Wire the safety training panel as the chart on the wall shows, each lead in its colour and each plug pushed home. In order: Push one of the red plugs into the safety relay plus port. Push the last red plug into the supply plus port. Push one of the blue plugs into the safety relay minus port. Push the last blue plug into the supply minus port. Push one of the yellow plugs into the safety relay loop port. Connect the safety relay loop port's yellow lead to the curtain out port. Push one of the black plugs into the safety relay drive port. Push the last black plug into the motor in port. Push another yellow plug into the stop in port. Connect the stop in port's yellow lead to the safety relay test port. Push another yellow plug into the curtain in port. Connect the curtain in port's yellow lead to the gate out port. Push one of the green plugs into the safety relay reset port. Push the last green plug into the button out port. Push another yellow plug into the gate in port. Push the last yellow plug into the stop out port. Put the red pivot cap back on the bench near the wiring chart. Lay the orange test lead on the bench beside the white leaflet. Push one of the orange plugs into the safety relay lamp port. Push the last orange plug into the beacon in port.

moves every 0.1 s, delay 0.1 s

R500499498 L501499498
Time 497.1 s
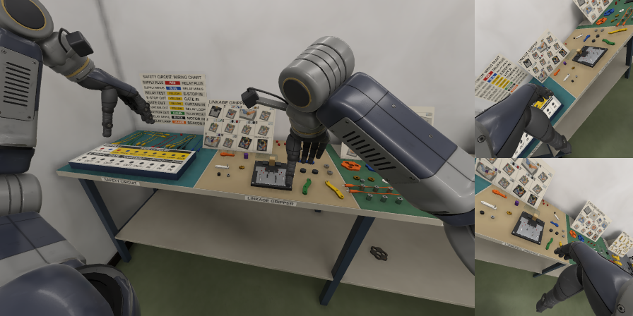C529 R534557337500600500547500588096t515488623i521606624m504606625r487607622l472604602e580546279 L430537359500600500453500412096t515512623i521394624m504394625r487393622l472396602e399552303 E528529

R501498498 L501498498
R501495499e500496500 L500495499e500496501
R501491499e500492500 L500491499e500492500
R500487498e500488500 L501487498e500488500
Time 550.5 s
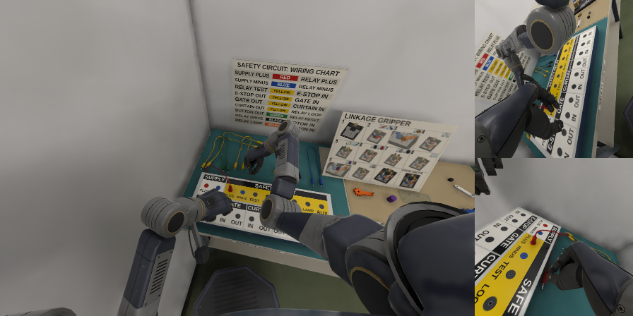C552 R516659354495596473402500520000t514539625i517550625m507544574r490540566l479539559e530620293 L485639301493599514417502445024t515473624i524434625m506434625r490460566l478461559e445635224 E489552

hold
hold
hold
hold
hold
Rt500503499
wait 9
R506500496
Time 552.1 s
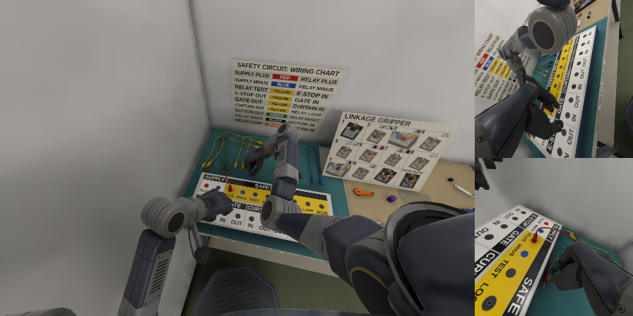C552 R516660354495596473402500520000t514539625i517550625m507544574r490540566l479539559e530620292 L485639301493599514417502445024t515473624i524434625m506434625r490460566l478461559e445635224 E489552

R513501493
R518501492
R519500492
R517501492
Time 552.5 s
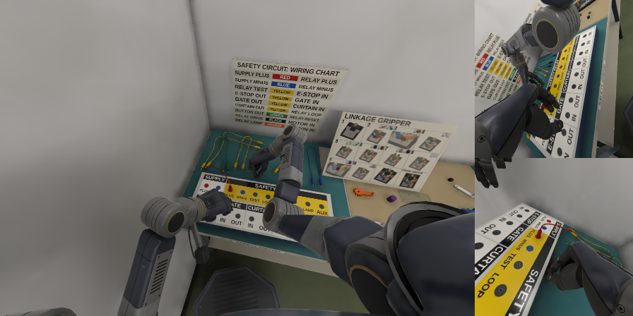C552 R522661352495596473402500520000t514539625i517550625m507544574r490540566l479539559e532622291 L485639301493599514417502445024t515473624i524434625m506434625r490460566l478461559e445635224 E489552

R513504494
R506517496
R501530498
R500528499
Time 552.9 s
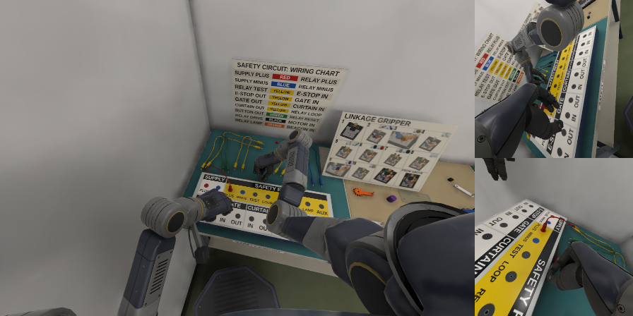C552 R527667350495596473402500520000t514539625i517550625m507544574r490540566l479539559e535623290 L485639301493599514417502445024t515473624i524434625m506434625r490460566l478461559e445635224 E489552

R499519498
R491509500
R484502501501500500500
R483499502
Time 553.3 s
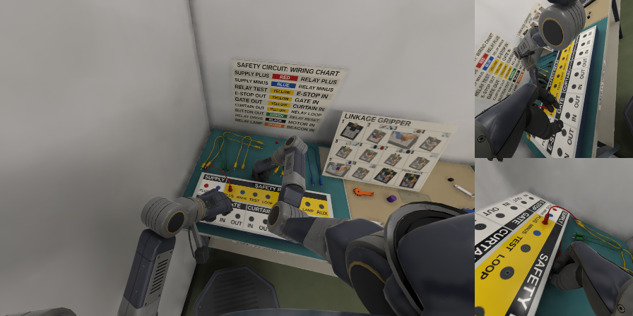C552 R524674350495596473402500520000t514538625i517550625m507544574r490540566l479539559e535624289 L485639301493599514417502445024t515473624i524434625m506434625r490460566l478461559e445635224 E489552

R487499502
R489499502
R490499503
R489499507
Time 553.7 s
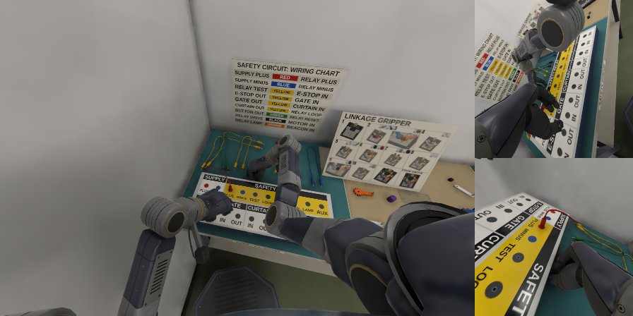C552 R519674352495596473402500520000t514538625i517550625m507544574r490540566l479539559e534623289 L485639301493599514417502445024t515473624i524434625m506434625r490460566l478461559e445635224 E489552

R490499511
R495499513
R501499512t500505499i500501500
R503499512
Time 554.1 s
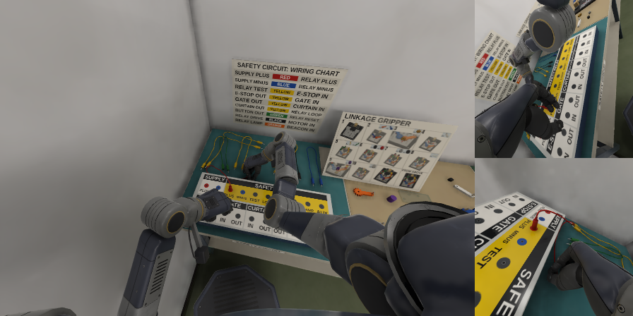C552 R516674358495596473402500520000t514539625i517550625m507544574r490540566l479539559e533620295 L485639301493599514417502445024t515473624i524434625m506434625r490460566l478461559e445635224 E489552

R503498511m500500499l500500499
R501493506t500504499e498492509
R500487501i499502500m499500500l499500500
R500478499t501500500i499505501l500500501
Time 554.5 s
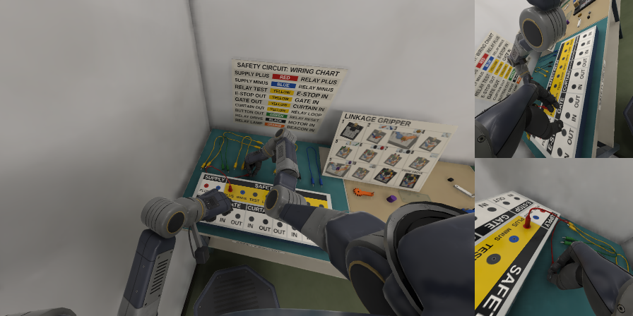C552 R517671361495596474402500520000t514539625i517550625m506544573r490540566l479539559e533617298 L485640300493599514417502445024t515473624i524434625m506434625r490460566l478461559e445635223 E489552

R500473498t501493500i498514502m500500501
R500482499t501489499i498515500
R500494499i498516500
Ri499508499
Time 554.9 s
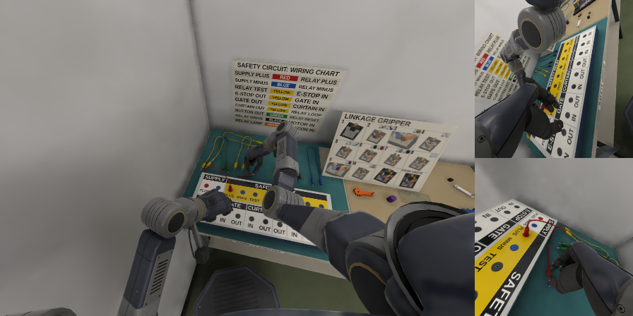C552 R517664361495596474402500520006t515532625i516561627m506544574r490540566l479539560e532617298 L485640301493599514417502445024t515473624i524434625m506434625r490460566l478461559e445635224 E489552

Ri500503499
R500500499500501500500 L498499499
R500499499501507499500 L489493501
R500499498502514498500 L480486503
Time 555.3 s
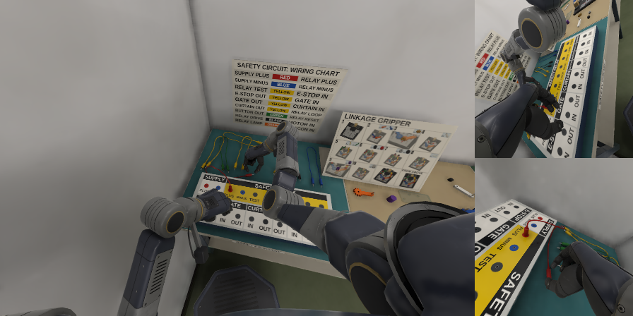C552 R517664361494596474403501525012t515528624i516566625m506544574r490540566l479539560e531618297 L483638301493599514417502444024t515473624i524434625m506434625r490460566l478461559e445635224 E489552

R500500498502517498500 L477485503
R500501498502517498500 L479487503
R500501499502517498500 L488492501
R500501499502518498500 L496498500
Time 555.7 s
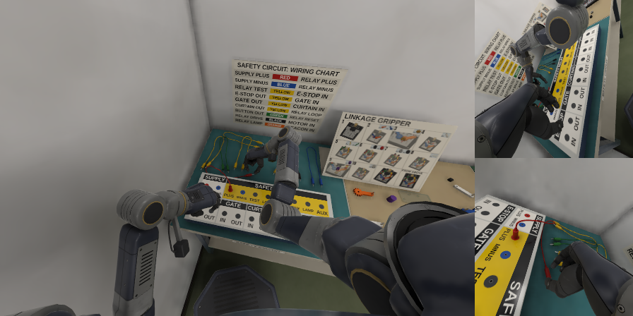C552 R517664361491597479411502546012t515528624i516566625m506544574r490540566l479539560e530622290 L475633303493599514417502445024t515473624i524434625m506434625r490460566l478461559e445635229 E489552

R500502499502518498500
R500503499502517498500
R500503499503517498500
R500503500503517498500
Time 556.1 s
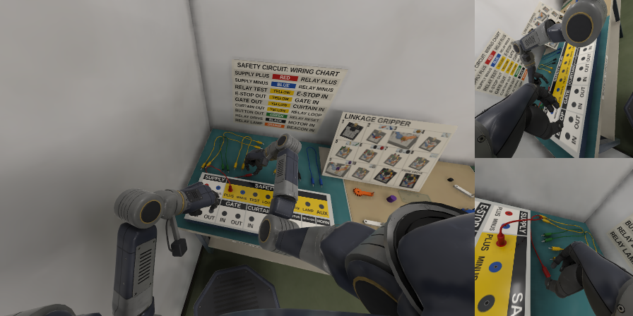C552 R517666361489598485430503571012t515528624i516566625m506544574r490540566l479539560e529627278 L475633303493599514417502445024t515473624i524434625m506434625r490460566l478461559e445635229 E489552

R500503500502517498500e497506482
R500503500502517498500
R500504499502517497500
R500504499502517497500
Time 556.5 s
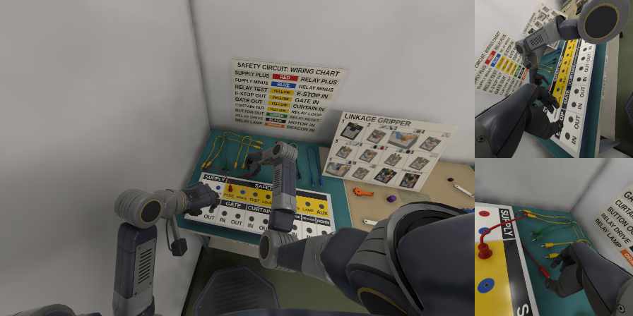C552 R517667362489599491448503586012t515528624i516566625m506544574r490540566l479539560e528629272 L475633303493599514417502445024t515473624i524434625m506434625r490460566l478461559e445635230 E489552

R500503499502517498500
R500502500502517498500
R500502500502516498500
R499503499502514498500
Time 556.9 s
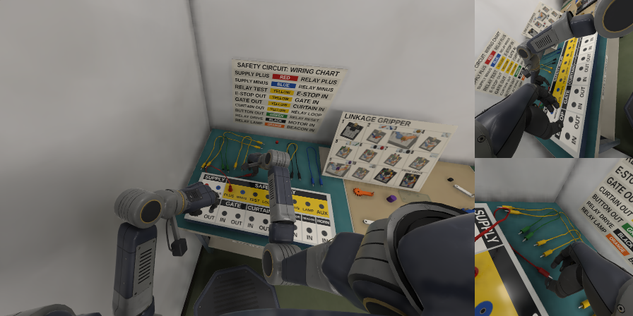C552 R517669362491600497475501597012t515528624i516566625m506544574r490540566l479539560e530632263 L475633303493599514417502445024t515473624i524434625m506434625r490460566l478461559e445635230 E489552

R500502499502509499500
hold
hold
hold
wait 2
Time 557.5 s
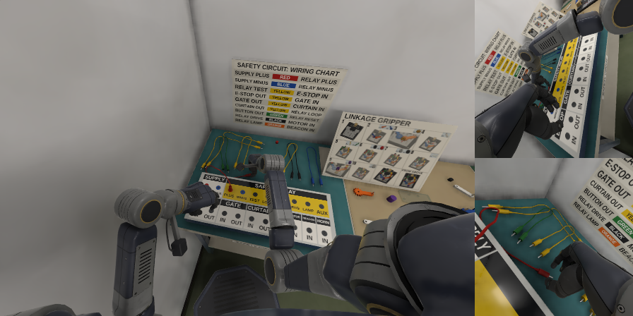C552 R517669363492600499483500599012t515528624i516566625m506544574r490540566l479539560e531632261 L475633303493599514417502445024t515473624i524434625m506434625r490460566l478461559e445635230 E489552

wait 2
R499503499500497500500
R498506499500494500500
R499507499500495500500
R500508499
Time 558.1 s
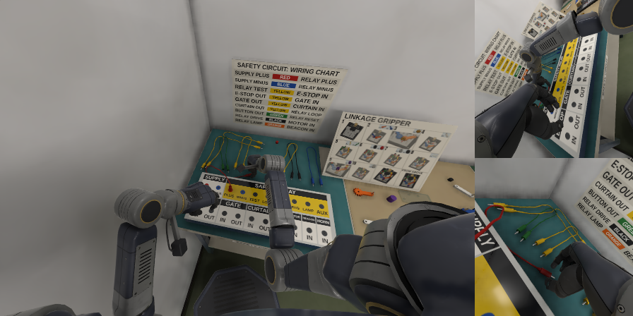C552 R516671362492600498478500598012t515528624i516566625m506544574r490540566l479539560e531632262 L475633303493599514417502445024t515473624i524434625m506434625r490460566l478461559e445635230 E489552

R501509499
R501508499t500504500i500497500
R500505499t500505500i500496500
hold
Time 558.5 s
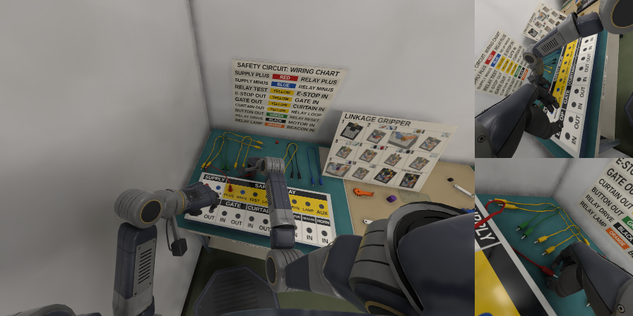C552 R516674363492600499477499597009t515530624i515564625m506544574r490540566l479539560e532632262 L475633303493599514417502445024t515473624i524434625m506434625r490460566l478461559e445635230 E489552

R500504498t500504500i500495500
Rt499503500i500495500
Rt500503500i501495500
Rt500503500i501493499 L501499499500499499500
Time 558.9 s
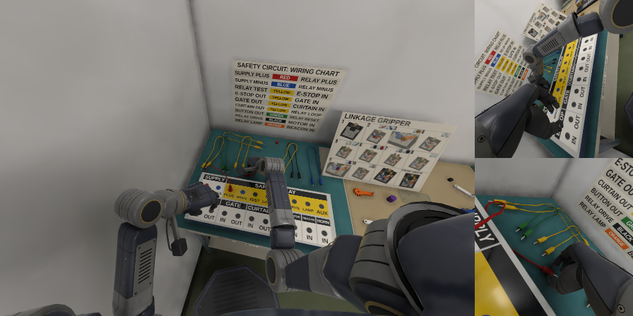C552 R516674363491600499477499597004t515534624i515562626m506544574r490540566l479539560e532632262 L475633303493599514417502445024t515473624i524434625m506434625r490460566l478461559e445635230 E489552

Rt500503500i501493499 L501499501498494496500
Rt500500501i500495499 L501499505496489492500
Rt501504499i501494498m500500499l500500499 L504499510495487490500
Rt501508497i502490497m500500497r500500497l500500497 L507499514495487489500
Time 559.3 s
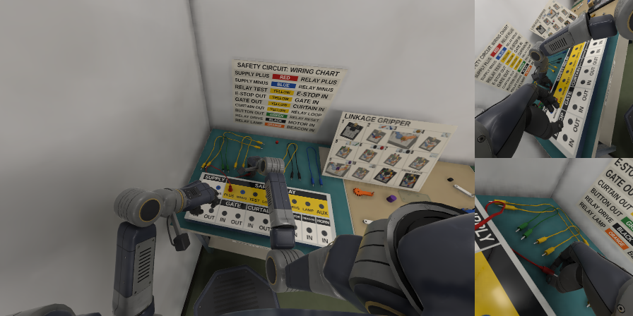C552 R516674363492600499477499597001t515536625i515560626m506544574r490540566l479539559e532632262 L476633305502600508426507433024t515473624i524434625m506434625r490460566l478461559e445635231 E489552

Rl501500497 L511498520496487489500
R501503497t501509497i502490497m500500497r500500497 L514498525496486490500
R501496497i501490497m500500497r500500497l501501498 L517498530495486490500
R501486498498500502500 L519497534495486489500
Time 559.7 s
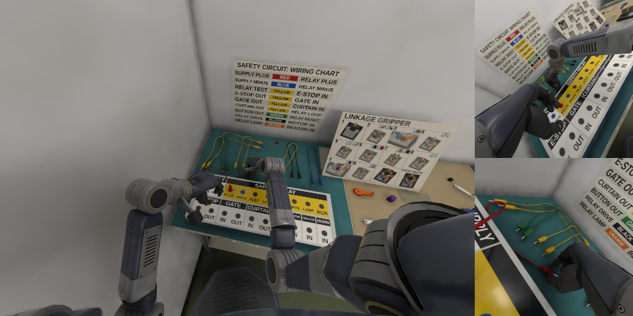C552 R516674362492600498477500597000t515536624i516559626m506544570r490540562l479539556e532632262 L482632316517599503443512419024t515473624i524434625m506434625r490460566l478461559e444635238 E489552

R501473500498501508500m500500497r500500497l500500498 L521497536496486489500
R501466500498502513500m500500497r500500497l500500498e490495510 L522497538496487490500
R502466500497502515500 L522497539496487490500
R502468500497502516500m500500497r500501497l500501498 L522498539496486489500
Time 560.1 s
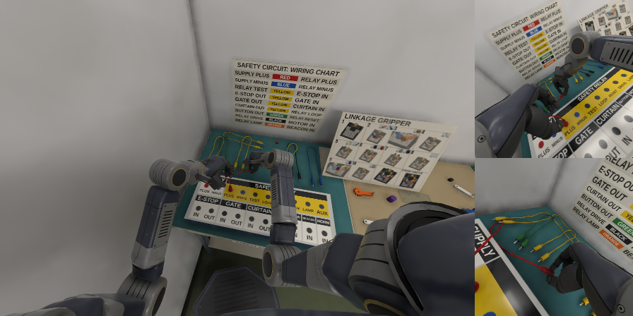C552 R516661362475597495479499598000t515536624i516559626m507544567r490540559l479540554e529631265 L493631334532595500463513408024t515473624i524434625m506434625r490460566l478461559e443632252 E489552

R502473501497502517500 L521498537496486489500e501492525
R501478501496502517500m500500497l500501498 L520498534496486490500
R502483501496502517500 L517499530496486490500
R502488501497502517500m500501498r499501499l500501499 L514500526496486489500
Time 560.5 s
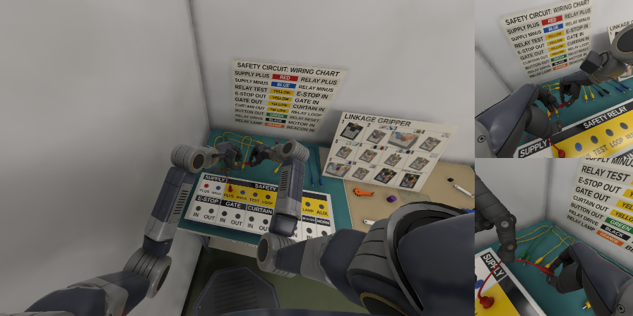C552 R516650363451587492483500599001t515536624i516559626m507544564r490541557l478541551e527629271 L502631349547588501486509401024t515473624i524434625m506434625r490460566l478461559e445629262 E489552

R501493500497502517500 L512500520496486489500
R500497500497501516500 L509500514496486490500
R500499500498501510500 L504501508496486490500
L501502504496487490500
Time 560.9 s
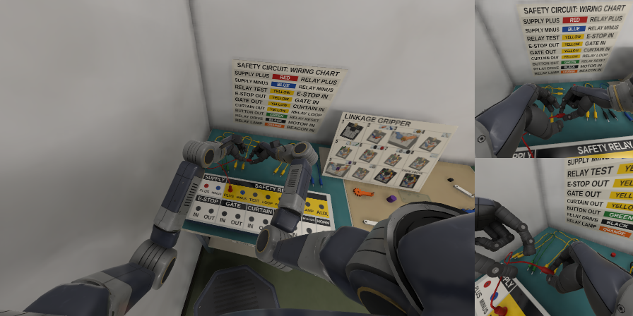C552 R516648364433574490485500599001t515536624i516559626m507545563r490542556l478542551e526628273 L506631357559581506505504400024t515473624i524434625m506434625r490460566l478461559e447628264 E489552

L500502500498492494500
L500500499
hold
hold
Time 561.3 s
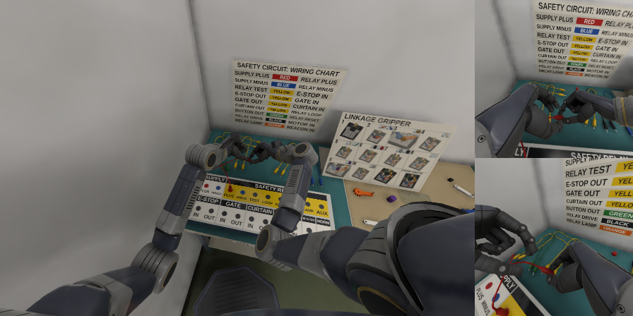C552 R516648364433573490485500599001t515536624i516559626m507545563r490542556l478542551e526628274 L507631358564576510515500401024t515473624i524434625m506434625r490460566l478461559e448629262 E489552

hold
R500499499
hold
hold
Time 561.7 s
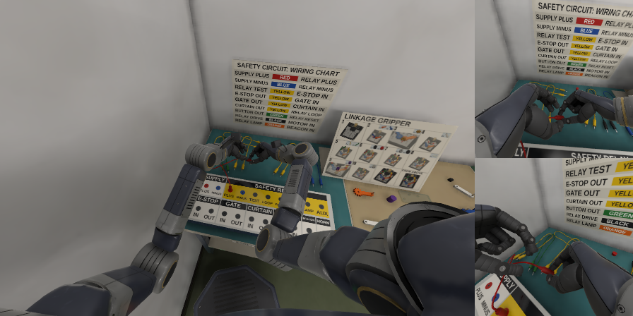C552 R516648364433573490485500599001t515536624i516559626m507545563r490542556l478542551e526628274 L507631358564577510515500401024t515473624i524434625m506434625r490460566l478461559e448629262 E489552

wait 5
L498506505500500498500
L497513510501499496500
L498516509501499496500
L500517505500499497500
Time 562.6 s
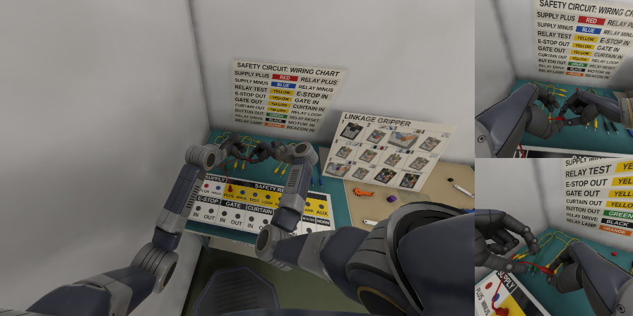C552 R516648364433573490485500599001t515536624i516559626m507545563r490542556l478542551e526628274 L506635361566574511516500401024t515473624i524434625m506434625r490460566l478461559e448629262 E489552

L503518502
L506518500501500499500
L507516500
L506512500t500496500i500504500m500504500
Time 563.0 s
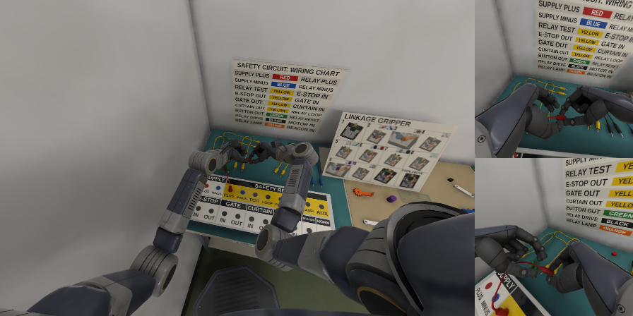C552 R516648364433573490485500599001t515536624i516559626m507545563r490542556l478542551e526628274 L508642362568573511516500401024t515473624i524434625m506434625r490460566l478461559e448629260 E489552

L505507499t500495500i500505500m500505500
L503503499t500495500i500505500m500505500
Lt500495500i500506500m500505500
Lt500495500i500506500m500505500
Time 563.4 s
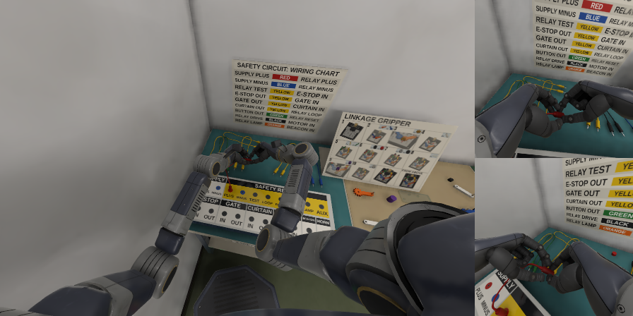C552 R516648364433573490485500599001t515536624i516559626m507545563r490542556l478542551e526628274 L510646362568572511516500401015t515468624i524438626m506438625r490460566l478461559e448629260 E489552

Lt500495500i500506500m500505500
L500500499t500497500i500506500m500505500
Lt500500499i500501500m500505500
Lt500493498i499504498m500503498
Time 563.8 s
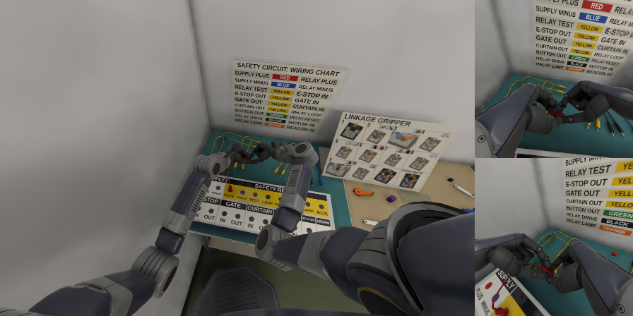C552 R516648364433573490485500599001t515536624i516559626m507545563r490542556l478542551e526628274 L510646363568572511516500401007t515466625i524444626m506444626r490460566l478461559e448629260 E489552

Lt501486496i498507497m500506497r500499498l501499498
Lt501479493i498510496m499508495r500500497
Li498510496r500500497l501499497
Lr500500497
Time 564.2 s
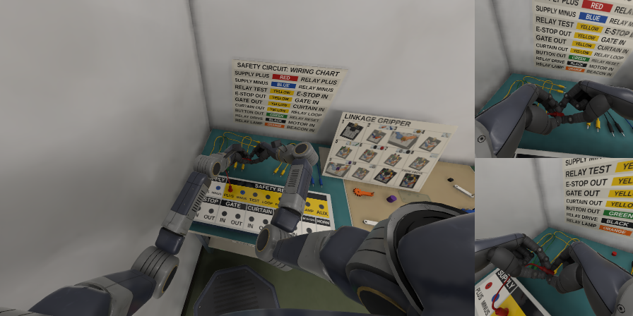C552 R516648364433573490485500599001t515536624i516559626m507545563r490542556l478542551e526628274 L510646362568572511516500401004t515464625i524445626m506445625r490460564l479460558e449629260 E489552

Lm500508496r500500497l500500498
Lr500500497l500500498
L499499499
Li497509497r500499497l500499498
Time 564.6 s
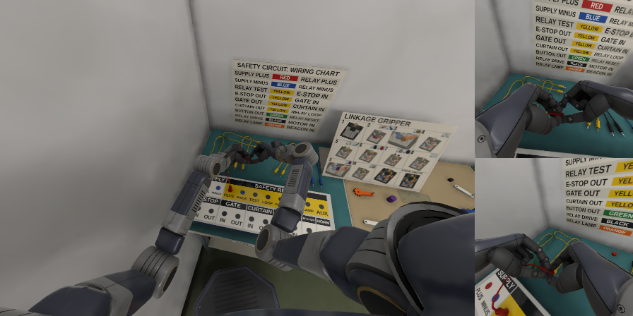C552 R516648364433573490485500599001t515536624i516559626m507545563r490542556l478542551e526628274 L510646362568572511516500401003t515463624i525446625m506445625r490460560l479460555e448629260 E489552

L499499499
Lr500499497l500499498
hold
hold
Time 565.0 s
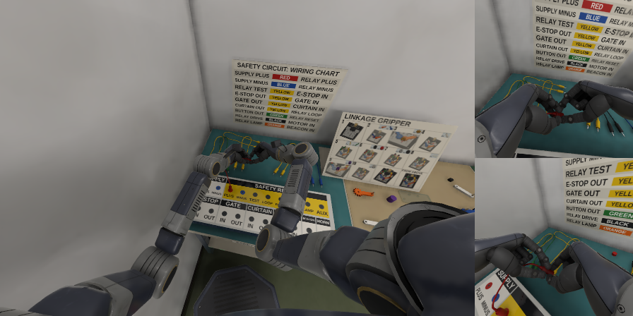C552 R515648364433573490485500599001t515536624i516559626m507545563r490542556l478542551e526628274 L510646362568572511516500401003t515463624i524445626m506445625r490459557l478459552e448629260 E489552

Rt501505499i501496499r500501500 Lr499499499l500499498
Rt499500500i500499500r500500499
Rt500498500i500501500r500499500
Rt500497500i500503500r500499500
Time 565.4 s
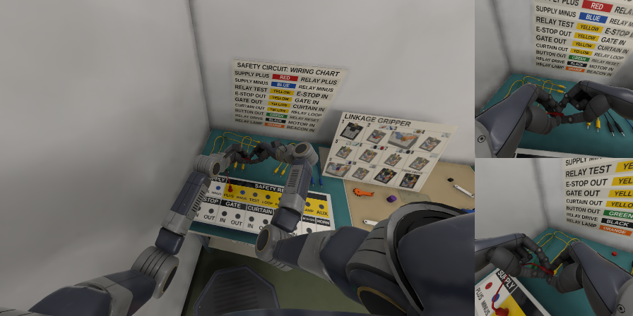C552 R516648364433573490485500599003t515535624i516560626m507545563r490542556l478542551e526628274 L510646362568572511516500401003t515463624i524445626m506445625r490458556l478458551e448629260 E489552

Rt500496500i499504500
Rt500494500i499506500m500500502r500500502l500499501
Rm500497504r500499503l500500503
Ri500502499m500499505r500499507l500499504
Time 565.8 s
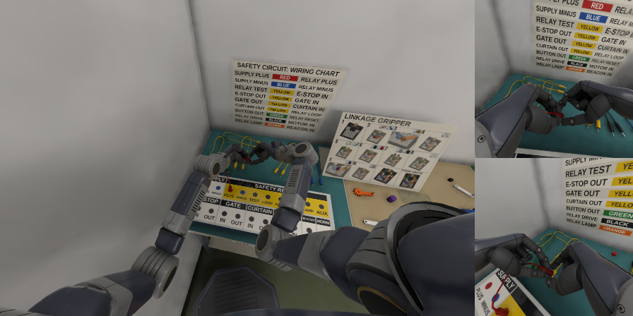C552 R516648364433573490485500599010t515530624i515565626m507545564r490541557l478541552e526628274 L510646362568572511516500401003t515463624i524445626m506445625r490458556l478458551e448629260 E489552

Rm500498505l501497504
Rm499500506l501498505
R501498499r500500502
R504495499m500501504r500500502
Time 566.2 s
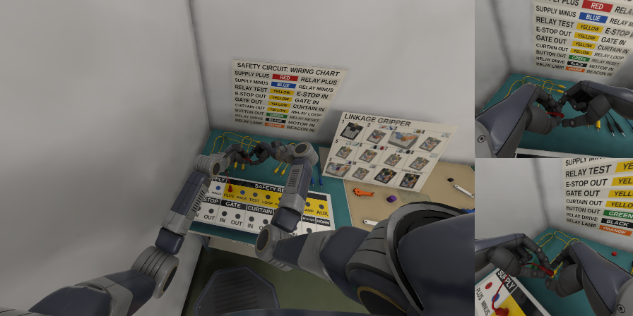C552 R516648364433573490485500599011t515528624i515566625m506543571r490540563l479539557e526628274 L510646362568572511516500401003t515463624i524445626m506445625r490458556l478458551e448629260 E489552

R508491500m500500502r500500502l500500502 L497497497499499502500
R511486501m500501502r500500502 L491492495497497506500
R511487500499504498500 L485490493496496510500
R507493499497511496500e495501495 L480490491495494513500
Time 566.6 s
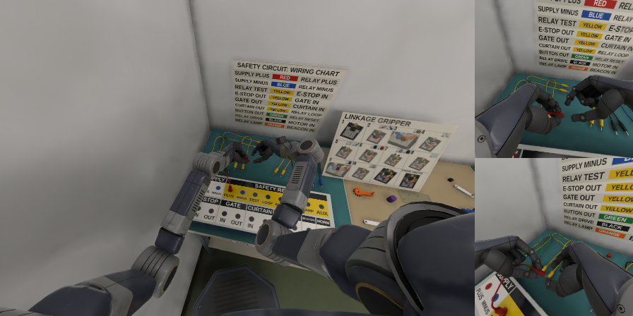C552 R520644364433574490486501599012t515528624i515566625m506543573r490540566l478539560e526627276 L507644361563577511519499402003t515463624i524445626m506445625r490458556l478458551e449629260 E489552

R505498497495515496500e495503487 L476490488494493515500
R506498496495516495500e497504486 L473491485494494515500
R511498495495516495500e499503487 L471493484494494515500
R515498495495516495500e499503489 L470495484494494516500
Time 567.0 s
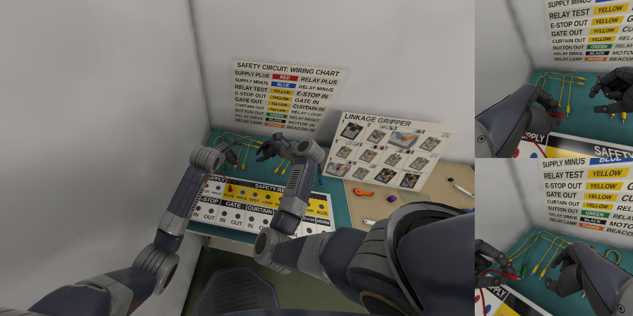C552 R524643364438578501512509599012t515528624i515566625m506544574r490540566l478539560e525629271 L493641355541591509531495405003t515463624i524445626m506445625r490458556l478458551e449629262 E489552

R519498495495517495500e500502491 L470496485494494515500
R523499494495517495500e500502494 L470498485494494515500
R526498493495516495500e499501497 L472499485494494515500
R530497492495516495500e499500500 L475501486493494516500
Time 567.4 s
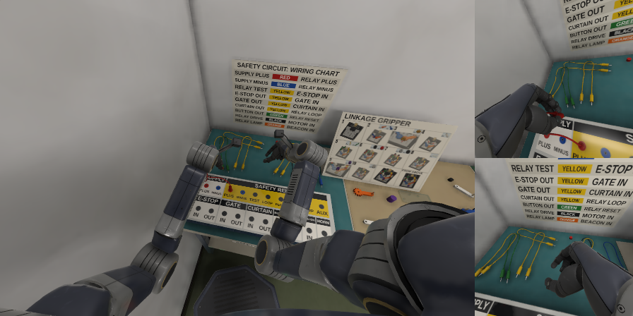C552 R533642362444583509535514593012t515528624i515566625m506544574r490540566l478539560e525629268 L481640349521598504540495408003t515463624i524445626m506445625r490458556l478458551e448628262 E489552

R533497492495516494500e499499502 L478503488493494516500
R536498491495516494500e498498505 L482505490494494515500
R538498491495516495500 L485508492494494515500
R539497491495517495500 L489511494494494515500
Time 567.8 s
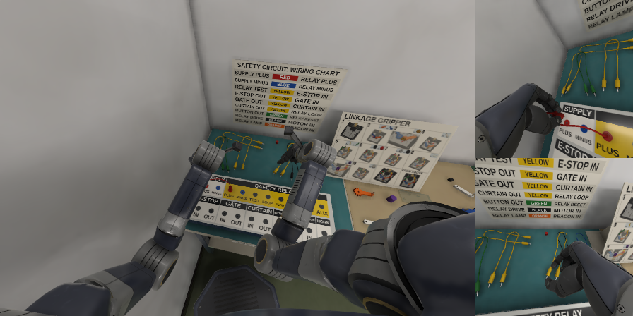C552 R551641359456588516561517577012t515528624i515566625m506544574r490540566l478539560e525629269 L470642344495600495551498414003t515463624i524445626m506445625r490458556l478458551e448627265 E489552

R539497492495517495500 L493515496495495512500
R539498492495516495500 L495521497497497508500
R538499491495516495500 L496522497
R537499491495516495500 L498519498500500501500
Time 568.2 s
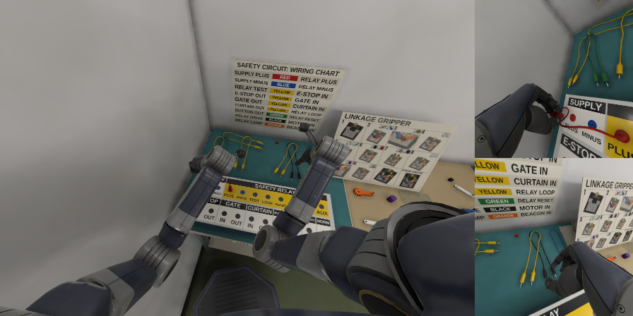C552 R567641356465592519578517560012t515528624i515566625m506544574r490540566l478539560e525628273 L467650343483598489555500417003t515463624i524445626m506445625r490458556l478458551e449627265 E489552

R536500492495516494500 L499513498
R534501493495517494500
R530502493495517495500
R527504494495516495500
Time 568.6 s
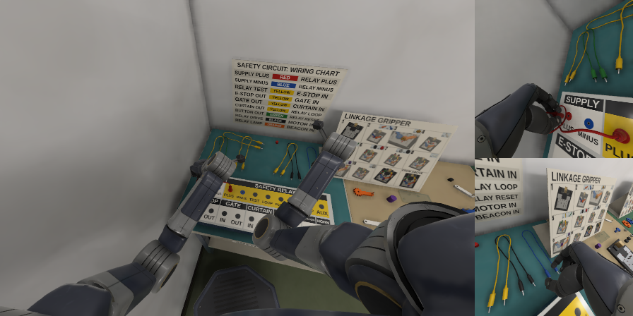C552 R585642352479596518593514534012t515528624i515566625m506544574r490540566l478539560e525625281 L467654343483598489555500417003t515463624i524445626m506445625r490458556l478458551e448628263 E489552

R524505495495516494500
R520506495495517494500
R515508496495517495500
R511510497495516495500
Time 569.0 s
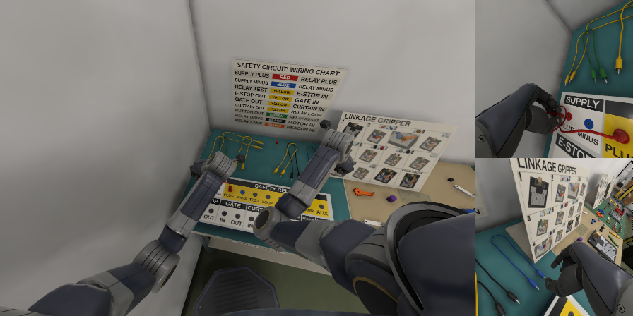C552 R595645350491599514599508508012t515528624i515566625m506544574r490540566l478539560e525623285 L467654343483598489555500417003t515463624i524445626m506445625r490458556l478458551e448628263 E489552

R508513498495516494500e497494508
R504515499495516494500
R500512499497513496500
R500505499499506498500
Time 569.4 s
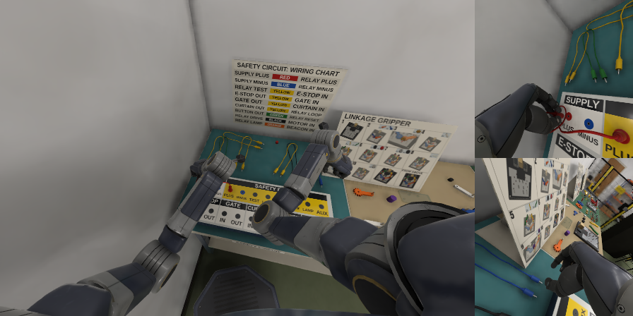C552 R597651350500600509599501486012t515528624i515566625m506544574r490540566l478539560e525621288 L467654343483598489555500417003t515463624i524445626m506445625r490458556l478458551e448628263 E489552

hold
hold
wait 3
R498499499
hold
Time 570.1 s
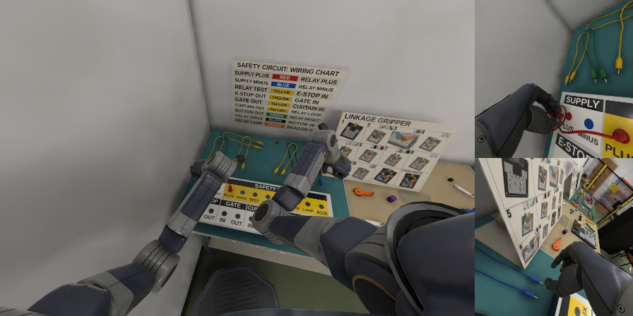C552 R598652350502600508599500484012t515528624i515566625m506544574r490540566l478539560e525621288 L467654343483598489555500417003t515463624i524445626m506445625r490458556l478458551e448628263 E489552

hold
hold
L502503499502500499500
L503506499505500497500
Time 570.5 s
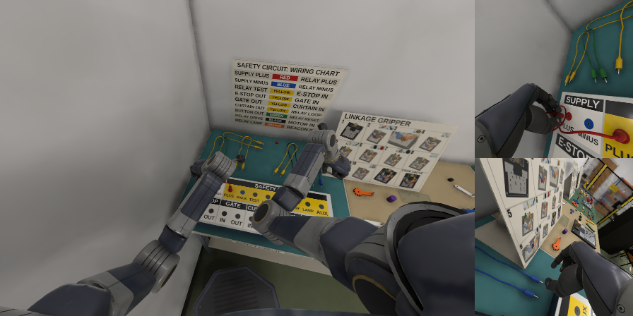C552 R597652350502600508599500484012t515528624i515566625m506544574r490540566l478539560e524621288 L467654343483598489555501417003t515463624i524445626m506445625r490458556l478458551e449628263 E489552

L500506498
L497504498
L496503499
L496503499
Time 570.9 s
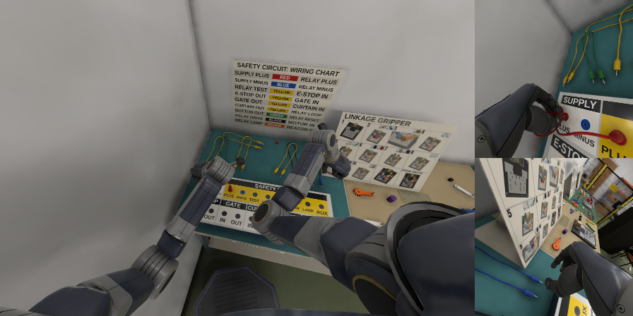C552 R597652350502600508599500484012t515528624i515566625m506544574r490540566l478539560e524621288 L467657343485599493555502417003t515463624i524445626m506445625r490458556l478458551e448629260 E489552

R500500499 L497502499
L499502499
L500503498
L500503498
